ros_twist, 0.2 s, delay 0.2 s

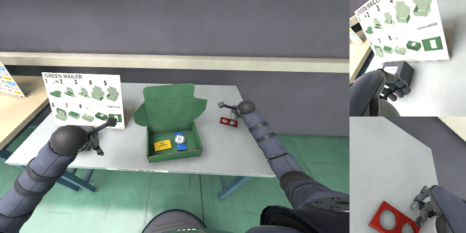R 571 -428 30, 0 0 -100, 86 -51 0, 35, tips 15 13 111, 15 82 111, 6 43 75, -10 41 66, -22 39 59. L 443 244 154, 1 0 -100, -88 -48 0, 62, tips 15 -8 124, 21 -85 126, 4 -85 125, -13 -86 122, -28 -88 109. Base. Head -10 48. Camera 128 -13 626, 66 -12 -74, -17 -98 0

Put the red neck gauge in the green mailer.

right_twist: {linear: {x: 0.010, y: 0.002, z: -0.056}, angular: {x: 0.00, y: 0.00, z: 0.00}}
right_gripper: {position: 0.034}
right_thumb: {thumb_x: 0.000, thumb_y: 0.000, thumb_z: 0.000}
right_index: {index_x: 0.000, index_y: 0.000, index_z: 0.000}
right_middle: {middle_x: 0.000, middle_y: 0.000, middle_z: 0.000}
right_ring: {ring_x: 0.000, ring_y: 0.000, ring_z: 0.000}
right_little: {little_x: 0.000, little_y: 0.000, little_z: 0.000}
left_twist: {linear: {x: 0.000, y: 0.000, z: 0.000}, angular: {x: 0.00, y: 0.00, z: 0.00}}
left_gripper: {position: 0.062}
left_thumb: {thumb_x: 0.000, thumb_y: 0.000, thumb_z: 0.000}
left_index: {index_x: 0.000, index_y: 0.000, index_z: 0.000}
left_middle: {middle_x: 0.000, middle_y: 0.000, middle_z: 0.000}
left_ring: {ring_x: 0.000, ring_y: 0.000, ring_z: 0.000}
left_little: {little_x: 0.000, little_y: 0.000, little_z: 0.000}
cmd_vel: {linear: {x: 0.000, y: 0.000}, angular: {z: 0.00}}
head: {pan: 0.00, tilt: 0.00}
